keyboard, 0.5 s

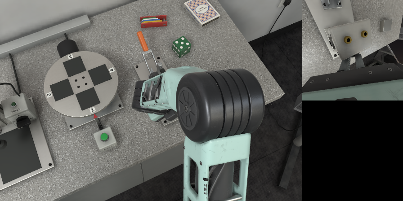R 82 885 357, 42 89 19, 80 -46 38, 15. Camera 949, 0 91 40, 100 0 0

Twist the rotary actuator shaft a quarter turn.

> a1 k8 j18 x15
